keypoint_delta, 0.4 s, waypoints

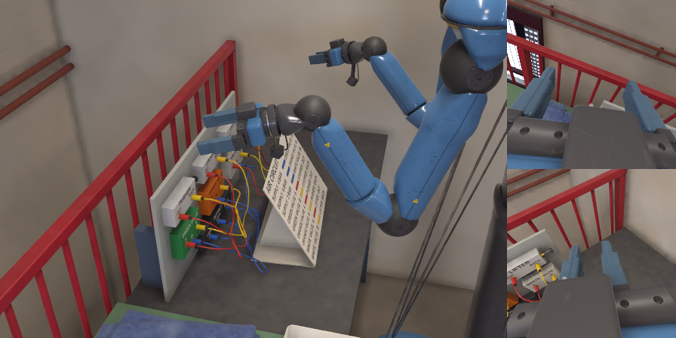R 183 685 1770, -68 35 64, 69 0 73, 28. L -114 572 1064, -98 21 6, 5 -7 100, 94. Base. Camera 1157, -2 53 85, 100 3 0

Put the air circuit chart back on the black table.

R499500500 L507494491496499493500485492
